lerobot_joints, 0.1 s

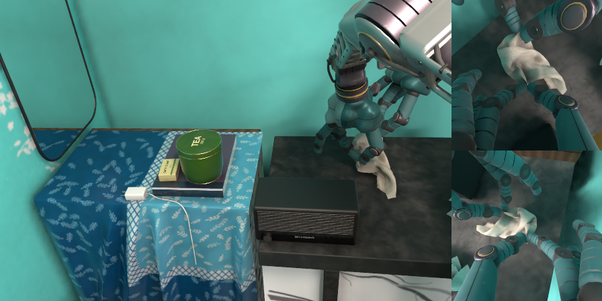R joints 66 30 -25 107 53 50 -52, 225 -747 1047, 43 19 -88, 24 -97 -9, 0, tips 0 -16 232, 37 124 232, 0 12 234, -37 125 232. L joints -52 87 24 63 -29 48 43, 300 -634 1018, -16 -19 -97, -79 61 1, 0, tips 0 16 233, 37 -124 232, 0 -11 235, -37 -124 232. Torso joints 305. Camera 445 443 1770, 20 -81 -56, -98 -17 -10
{"right_j1.pos": 66.2, "right_j2.pos": 29.8, "right_j3.pos": -25.4, "right_j4.pos": 106.9, "right_j5.pos": 52.8, "right_j6.pos": 50.0, "right_j7.pos": -51.7, "right_grip.pos": 0, "right_thumb_x.pos": 0.0, "right_thumb_y.pos": -15.5, "right_thumb_z.pos": 231.6, "right_index_x.pos": 36.8, "right_index_y.pos": 124.2, "right_index_z.pos": 232.1, "right_middle_x.pos": 0.0, "right_middle_y.pos": 11.8, "right_middle_z.pos": 234.3, "right_ring_x.pos": -36.8, "right_ring_y.pos": 124.6, "right_ring_z.pos": 232.0, "left_j1.pos": -51.8, "left_j2.pos": 87.1, "left_j3.pos": 23.9, "left_j4.pos": 62.9, "left_j5.pos": -29.5, "left_j6.pos": 47.8, "left_j7.pos": 43.0, "left_grip.pos": 0, "left_thumb_x.pos": 0.0, "left_thumb_y.pos": 15.8, "left_thumb_z.pos": 233.1, "left_index_x.pos": 36.8, "left_index_y.pos": -123.7, "left_index_z.pos": 232.2, "left_middle_x.pos": 0.0, "left_middle_y.pos": -11.4, "left_middle_z.pos": 235.3, "left_ring_x.pos": -36.8, "left_ring_y.pos": -123.9, "left_ring_z.pos": 232.4, "t1.pos": 305.2}

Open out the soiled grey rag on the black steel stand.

{"right_j1.pos": 64.2, "right_j2.pos": 28.6, "right_j3.pos": -26.7, "right_j4.pos": 104.8, "right_j5.pos": 46.2, "right_j6.pos": 51.7, "right_j7.pos": -53.0, "right_grip.pos": 0, "right_thumb_x.pos": 0.0, "right_thumb_y.pos": 0.8, "right_thumb_z.pos": 224.6, "right_index_x.pos": 36.9, "right_index_y.pos": 124.6, "right_index_z.pos": 231.6, "right_middle_x.pos": 0.0, "right_middle_y.pos": -12.1, "right_middle_z.pos": 222.6, "right_ring_x.pos": -36.9, "right_ring_y.pos": 124.6, "right_ring_z.pos": 231.6, "left_j1.pos": -52.0, "left_j2.pos": 84.1, "left_j3.pos": 24.2, "left_j4.pos": 66.4, "left_j5.pos": -28.8, "left_j6.pos": 48.1, "left_j7.pos": 44.2, "left_grip.pos": 0, "left_thumb_x.pos": 0.0, "left_thumb_y.pos": -3.7, "left_thumb_z.pos": 224.6, "left_index_x.pos": 36.9, "left_index_y.pos": -123.9, "left_index_z.pos": 231.8, "left_middle_x.pos": 0.0, "left_middle_y.pos": 15.1, "left_middle_z.pos": 222.9, "left_ring_x.pos": -36.9, "left_ring_y.pos": -124.3, "left_ring_z.pos": 232.5, "t1.pos": 305.2}
